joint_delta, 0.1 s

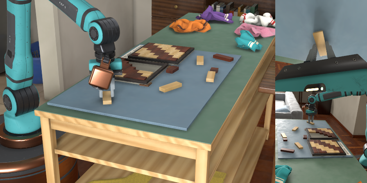R joints 36 6 104 0 69 38, 577 -380 32, 0 0 -100, 96 27 0, 29. Camera 938 -1744 612, -17 91 -38, 98 18 -1

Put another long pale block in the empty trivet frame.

R500498495500507499472
